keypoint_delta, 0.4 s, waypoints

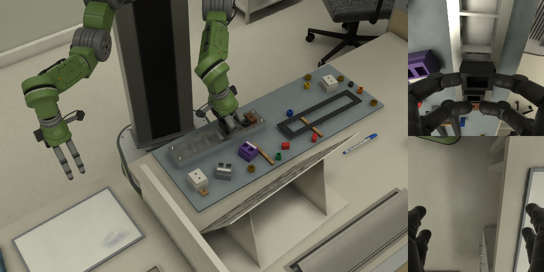R -421 1037 868, 0 100 0, 60 0 -80, 126, tips 18 -74 147, 18 74 147, -18 74 147, -18 -74 147. L 62 1048 1013, 22 96 17, -55 -2 84, 32, tips 19 25 131, 18 -23 132, -18 -12 127, -18 12 128. Base. Camera 1129, -1 74 67, 100 2 0

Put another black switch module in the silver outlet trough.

R501499501499501498500501498i500500500m500500500r500500500 L510501509485507467467505489t500497499i499505498m500495502r500505502 B500500500
